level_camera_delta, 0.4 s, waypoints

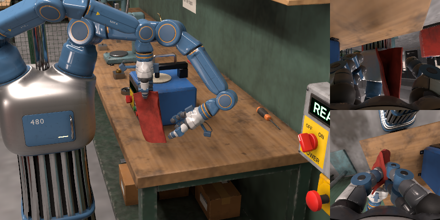R -71 564 1487, 0 100 0, -1 0 100, 0, tips 0 -13 118, 14 8 120, -18 6 119. L 40 705 1469, -82 57 13, -16 -1 -99, 80, tips 0 52 116, 15 -50 118, -15 -51 118. Camera 1682, 0 40 92, 100 0 0

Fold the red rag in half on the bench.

R500500500t500514490i502489495m502491495 L487505500494489500510t500505500i500495500m500495500
